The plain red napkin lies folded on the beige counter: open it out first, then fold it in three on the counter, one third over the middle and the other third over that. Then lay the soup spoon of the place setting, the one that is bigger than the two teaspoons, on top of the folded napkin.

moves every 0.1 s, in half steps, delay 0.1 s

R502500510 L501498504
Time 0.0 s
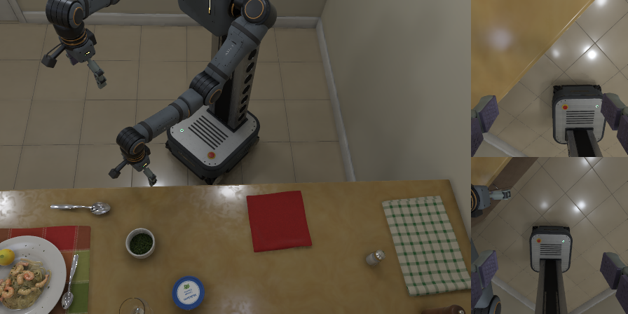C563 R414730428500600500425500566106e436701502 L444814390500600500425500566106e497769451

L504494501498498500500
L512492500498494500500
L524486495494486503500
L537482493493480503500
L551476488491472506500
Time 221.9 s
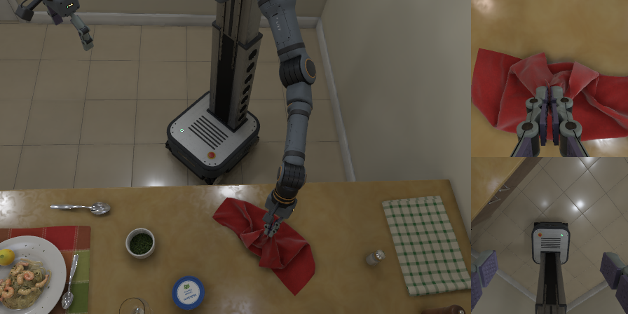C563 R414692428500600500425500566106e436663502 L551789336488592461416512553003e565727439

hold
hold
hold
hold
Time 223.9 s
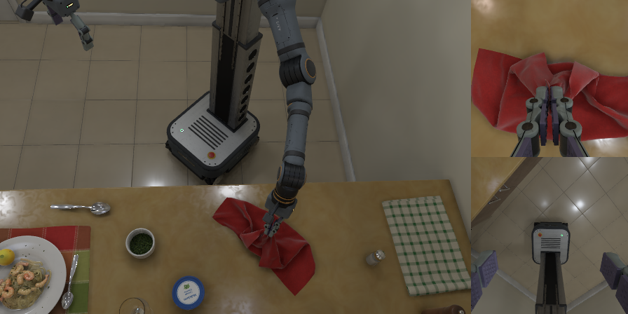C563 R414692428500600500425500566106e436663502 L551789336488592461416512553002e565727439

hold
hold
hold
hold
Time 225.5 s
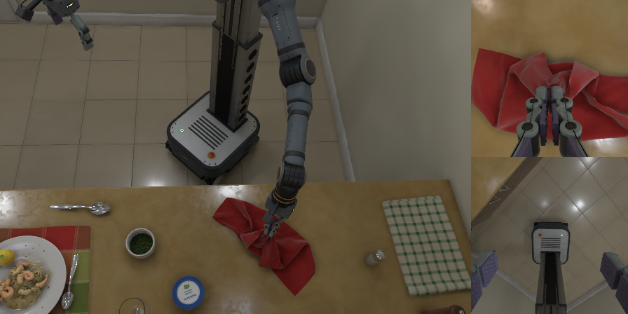C563 R414692428500600500425500566106e436663502 L551789336488592461416512553002e565727439

hold
hold
hold
hold
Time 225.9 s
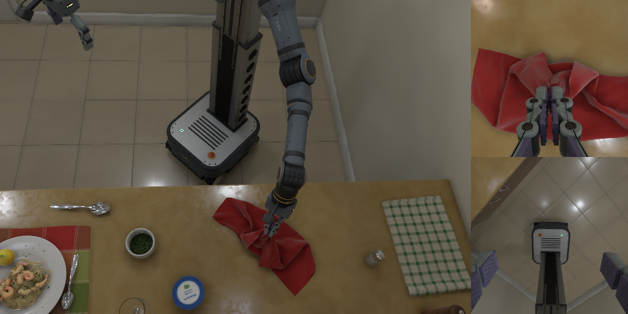C563 R414692428500600500425500566106e436663502 L551789336488592461416512553002e565727439

hold
hold
hold
hold
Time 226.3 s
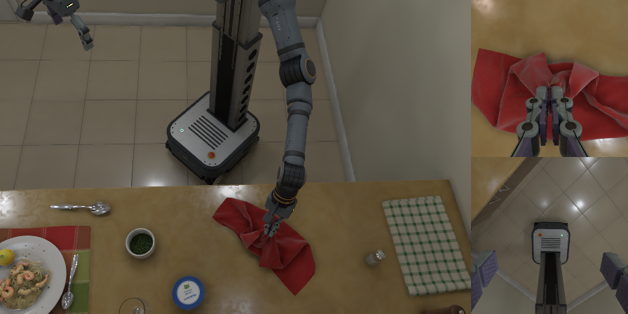C563 R414692428500600500425500566106e436663502 L551789336488592461416512553003e565727439

hold
hold
hold
L506496511504500499500
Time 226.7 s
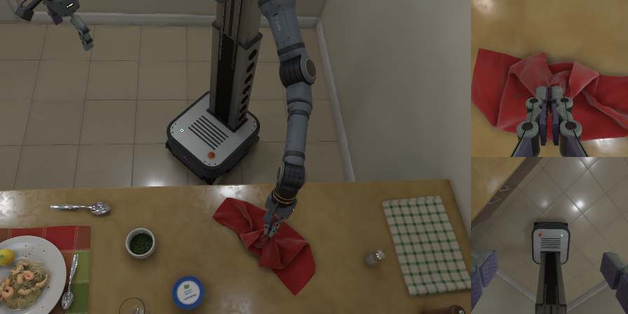C563 R414692428500600500425500566106e436663502 L551789336488592461416512553002e565727439

L514496520508500498500
L525496532513502495500
L535496542521504492500
L545498552527504491500
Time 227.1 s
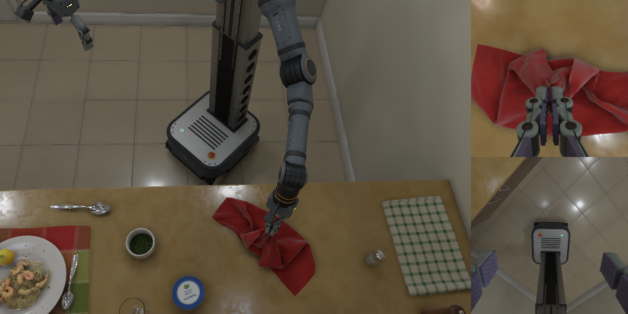C563 R414692428500600500425500566106e436663502 L552789338489593464416511553003e565726439

L550498560531504490500
L553500563535504489500
L556500567537506489500
L556500567535506489500
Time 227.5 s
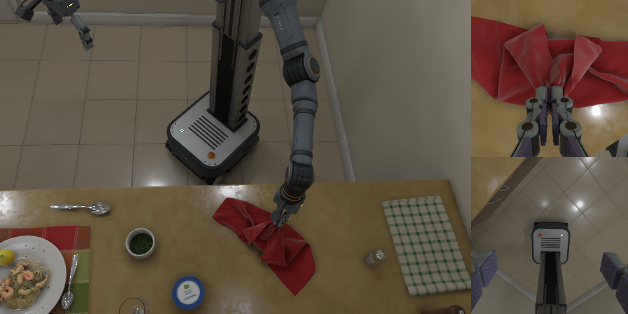C563 R414692428500600500425500566106e436663502 L559789345493597478418507556002e567724439

L556502567532506488500
L554504567526504489500
L554510567522504490500
L551516565519502492500
